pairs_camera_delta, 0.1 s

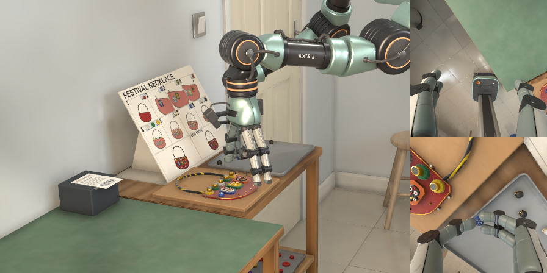R 104 65 2035, 5 96 26, -35 -22 91, 6, tips 0 -13 130, 12 9 131, -12 10 131. L 79 59 1363, 5 96 29, -41 -25 88, 126, tips 0 75 145, 12 -74 147, -12 -74 147. Base. Camera 699, -4 -96 -29

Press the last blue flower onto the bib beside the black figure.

R: position x=+4 y=+16 z=-51 rotation rx=-3.0 ry=+20.8 rz=+5.7 grip=-6 thumb thumb_x=+0 thumb_y=+3 thumb_z=-1 index index_x=+0 index_y=-2 index_z=-1 middle middle_x=+0 middle_y=-2 middle_z=-1 | L: position x=+0 y=+0 z=+0 rotation rx=+0.1 ry=+0.0 rz=+0.0 | base forward=+0 left=+0 turn_left=+0.0
